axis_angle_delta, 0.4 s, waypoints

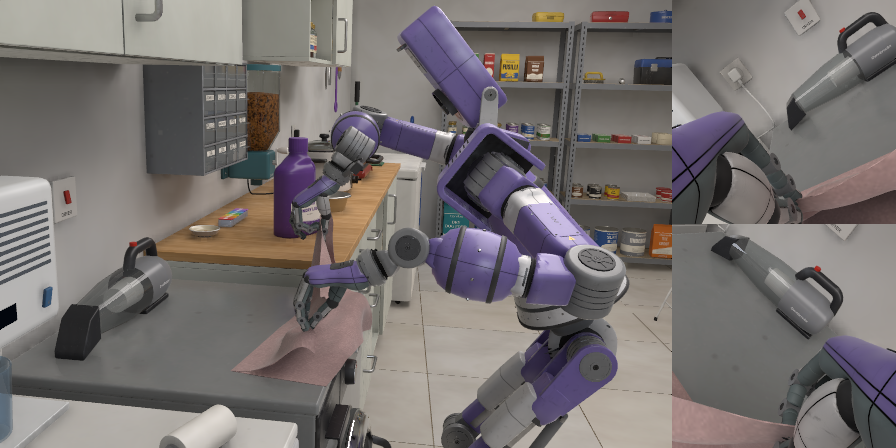R 452 106 161, -7 -1 -100, 98 19 -7, 0, tips 11 26 126, 20 36 96, 6 36 93, -13 68 122. L 392 443 92, 38 3 -92, -92 -8 -38, 0, tips 16 -39 125, 22 -52 126, 3 -47 126, -13 -47 122. Camera 176 1543 502, 15 -97 -21, -99 -16 2

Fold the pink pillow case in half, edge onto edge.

right position: 2.1 -1.2 -0.4; rotation: 0.01 -0.57 0.82 0.9; thumb: 0.1 1.4 -0.2; index: -0.1 -0.6 -0.8; middle: 0.1 -0.3 -0.3; ring: 0.0 0.0 0.0
left position: 5.2 0.5 4.4; rotation: -0.04 0.99 0.16 8.5; gripper: 0.0; thumb: 0.5 -4.5 -2.7; index: -0.5 2.8 -1.5; middle: 0.2 1.3 -0.9
